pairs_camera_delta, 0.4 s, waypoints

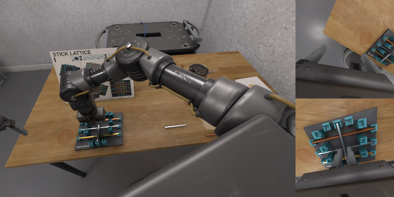R -249 132 675, 0 61 79, 99 -9 7, 16. L -530 151 502, 0 62 79, 90 -35 27, 110. Base. Head -26 52. Camera 664, 0 -61 -79

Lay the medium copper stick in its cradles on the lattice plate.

R: position x=+46 y=-43 z=-4 rotation rx=-0.3 ry=+2.7 rz=+3.6 grip=+11 | L: position x=+0 y=+0 z=+0 | base forward=+0 left=+0 turn_left=+0.0
